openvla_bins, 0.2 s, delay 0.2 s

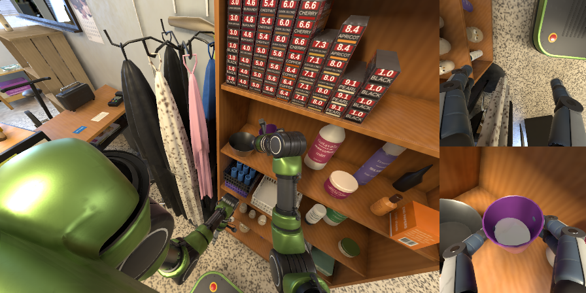R 209 -43 678, 38 -25 89, 86 -25 -43, 63, tips 0 -39 145, 12 41 147, -12 41 147. L 11 480 927, 0 71 71, -58 58 -58, 126, tips 0 75 145, 12 -74 147, -12 -74 147. Camera 1598, 0 -71 -71

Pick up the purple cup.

125 126 129 128 134 122 98 128 128 128 128 128 128 128 128 128 128 128 128 128 128 128 255 128 128 128 128 128 128 128 128 128
